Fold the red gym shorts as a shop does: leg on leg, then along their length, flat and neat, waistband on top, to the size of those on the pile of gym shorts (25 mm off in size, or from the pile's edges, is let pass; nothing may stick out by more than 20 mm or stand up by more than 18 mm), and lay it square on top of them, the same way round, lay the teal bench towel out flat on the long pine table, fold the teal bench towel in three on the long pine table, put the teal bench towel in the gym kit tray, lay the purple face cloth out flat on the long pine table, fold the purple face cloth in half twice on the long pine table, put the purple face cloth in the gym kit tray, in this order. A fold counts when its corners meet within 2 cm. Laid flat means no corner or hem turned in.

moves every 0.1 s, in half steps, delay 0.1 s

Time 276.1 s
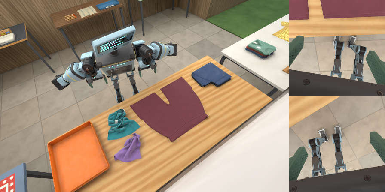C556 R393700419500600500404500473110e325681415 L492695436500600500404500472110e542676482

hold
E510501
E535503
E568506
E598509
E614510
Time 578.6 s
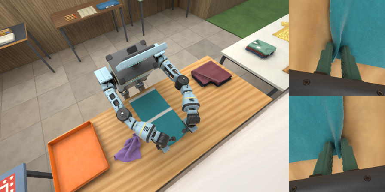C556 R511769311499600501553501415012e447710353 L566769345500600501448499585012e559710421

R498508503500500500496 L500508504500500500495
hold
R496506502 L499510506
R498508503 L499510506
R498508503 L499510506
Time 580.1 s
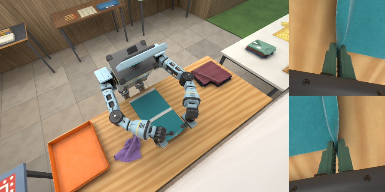C556 R508758318501600497552497415006e435707347 L563758351502600498448503585004e570707429

R478452531 L480458532
R476452535500500500500 L479454534498500499500
R474454538498500499500 L477454537
R474458543 L472460542498500499500e525480527
R472464546498500499500e466480491 L471468543
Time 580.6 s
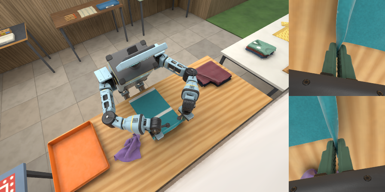C556 R501745328503600496552495415006e425703343 L556746361503600496448505585004e577703437

R470472549 L471472550498500499500
R465476553498500499500 L469476554
R465480556 L466478554498500499500
R465484556498500499500 L465484556498500499500
R467496557498500499500 L467494557497500498500
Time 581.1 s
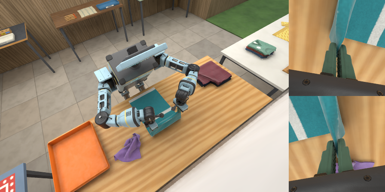C556 R493739342504600493552492415006e415700342 L548740376504600494448508585004e583701445

R468508556498500499500 L467506557
R468516556498500499500 L466516554498500499500e515506526
R466520554497500498500 L467524553497500498500e513508525
R470526552 L468528548e511512521
R475530548498500499500 L470532545498500499500
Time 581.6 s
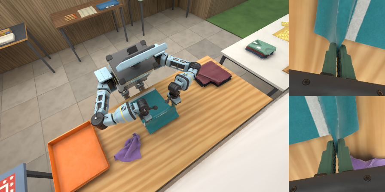C556 R484743357506599490552488415006e408703341 L539744390506599490448511585004e587704451

R476536539498500499500 L473536540498500499500
R476542535498500499500e486516501 L476538535497500498500
R480544532497500498500e486516501 L478540531
R483544532 L481540531498500499500
R488544528 L483538527498500499500
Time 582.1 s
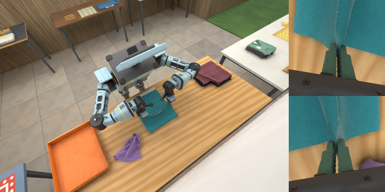C556 R478754367508599487551485415006e405708342 L533754400508599488448514584004e588709455

R488544523 L484540526498500499500
R487538520 L486538522
R487532518 L488532516
R492520509498500499500 L492520509
hold
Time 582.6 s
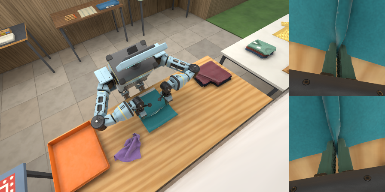C556 R475763372508599487551485415006e403714342 L529763405508599488448514584004e588715456

hold
hold
L501500498
R501500498 L502500497 B498500500
R503500495 L504500493 B497500500
R504498493 L504500493 B495500500
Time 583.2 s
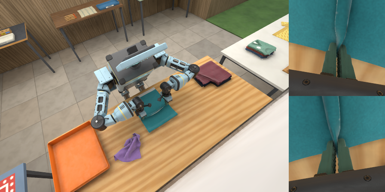C556 R475764372508599487551485416006e403714343 L530763405508599488448514584004e588715457

R506498490 L505500489 B494500500
R508500486 L507500485 B493500500
R509500485 L509498485498500499500 B491500500
R510500483 L510500483 B490500500
R510500483 L512500481 B488501500
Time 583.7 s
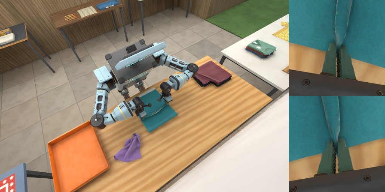C556 R475763372508599487551485415006e401714346 L529763405508599488448515584004e585715460

R513500480 L513500480 B487501500
R515500476 L514500478 B487500500
R513500475 L515498476 B486500500
R514500473 L515500472 B485500500
R517498473 L517500473 B484500500
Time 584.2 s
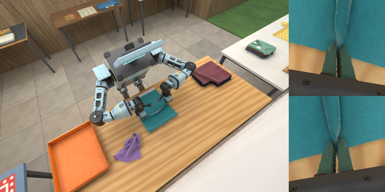C556 R475764372508599487551485416006e398713353 L529763405508599488448515584004e581714465

R517498473 L517500473 B484501500
R515500472 L515500472e498490492 B483501500
R518500471 L516500470 B483500500
R517500473e508490498 L517498473 B483500500
R515500472 L515498472 B484500500
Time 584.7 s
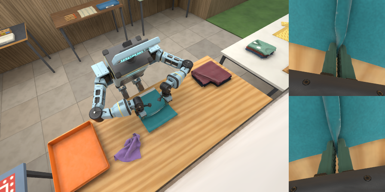C556 R475763372508599487551485416006e396712360 L529763405508599488448515584004e575713470

R516500470 L517500473 B484501500
R517500473 L517500473 B484501500
R516500474 L516500474 B484500500
R515500476 L514500473 B485500500
R513500475 L513500475 B486500500
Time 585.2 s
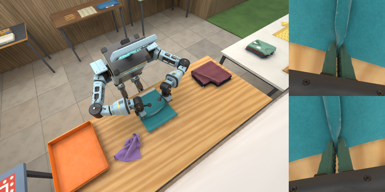C556 R475763372508599487551485416006e395712368 L529763405508599488448515584004e570713475

R514500478 L514500478 B487500500
R513500480 L513500480 B488500500
R510500483 L510500483 B490501500
R509500485 L509500485 B491501500
R508500486 L509500485 B492500500
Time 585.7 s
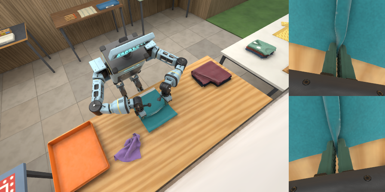C556 R475763372508599487551485415006e394712373 L529763405508599488448515584004e565713478

R507500488 L507500488 B493500500
R504500490 L504500490 B495500500
R504500493 L503500495 B496500500
L502500497
L501500498
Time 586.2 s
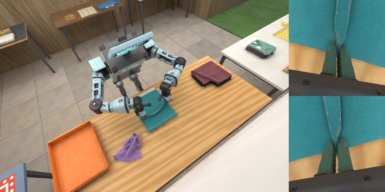C556 R475763372508599487551485416006e394712376 L529763405508599487448515584004e563713479

hold
hold
hold
R499500502493500496500 L499502502493500496500
R499500502486500492500 L499502502486500492500
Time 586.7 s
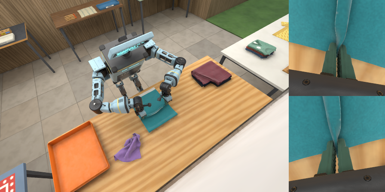C556 R475763372509598485551483416006e393712375 L529763405509599486448517584004e564713479

R499502502481500488500 L499502502481500488500
R499502502480500487500 L499502502478500486500
R499504502478500486500 L498502503476500485500
R499504502476500485500 L498502503476500485500
R498502503474500484500 L501502503476500485500
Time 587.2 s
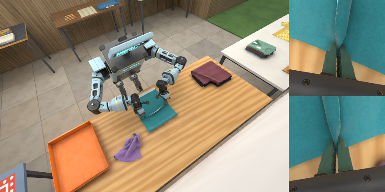C556 R475764373520592466548461421006e388713375 L529764406521592467452539578004e566714484

R496502502476500485500 L501502503474500484500
R497502505478498486500 L498500503476500485500
R500500504478498486500 L498500503478500486500
R499500502480500487500 L498498503480500487500
R499500502483500490500 L499500502483500490500
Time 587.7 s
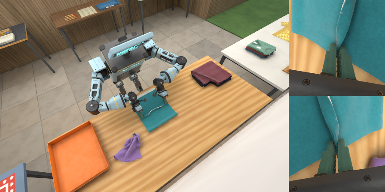C556 R474764374532579448542439432006e384717376 L528764407532580449458560568004e567718488

L499500502490500494500
R499500502497500498500
hold
hold
hold
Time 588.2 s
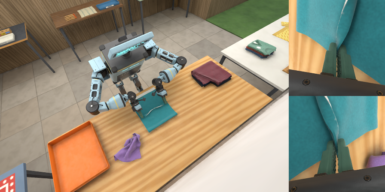C556 R474764374534576445540435435006e384718376 L528764407534577445460564565004e567719488

R501496498500500500507 L501498498500500500514
R501494498500500500519 L501494498500500500521
R501492498 L501492498
R500494500500500500508 L500494500500500500509
R496498502 L500496504
R493502507e498494499 L496498510
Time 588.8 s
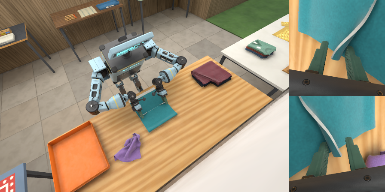C556 R474763374534576445540435435031e383717376 L528763407534577445460564565031e568718488

R488504516 L490500517e504496505
R485502524500500500505 L483504527500500500505e502498504
R483502527 L482504529
R484502526 L483502527
R484500526 L483498524
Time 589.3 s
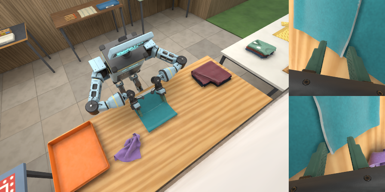C556 R471763379534576445540435435036e382717376 L525763413534577445460564565036e568718489

R484500526502500501504 L483498524500500500504
R484498526 L483498524
R486496522500500500500 L486496522
R492496514 L492498514
hold
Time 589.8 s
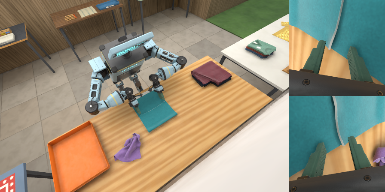C556 R467763386534576445540435435040e382718376 L521762419534576445460564565040e568719490

hold
hold
hold
R494490510507500504505 L496488510507500504505
R487480520512500507504 L490476520514500508504
R484474523515500509500 L487472525515500509500
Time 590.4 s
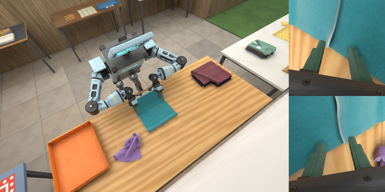C556 R466761387532579448541438433044e382717376 L520761420532579448458561567044e568717490

R485476521515500509500 L487476525515500509500
R485476521515500509500 L488478523515500509500
R486478522514500508500 L486480522514500508500
R491486515509500505500 L492488514509500505500
R496494507502500504505 L497496505503500502505
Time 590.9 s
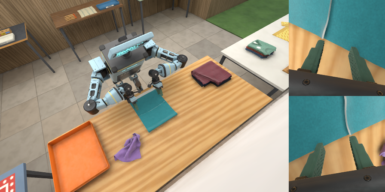C556 R462755393526587459546451426044e382713375 L517754427525587459454549574044e569714489

R500500500 Le500494500
hold
R500500500501500498497 L501500498500500500497
hold
R500500500500500500500 L500500500
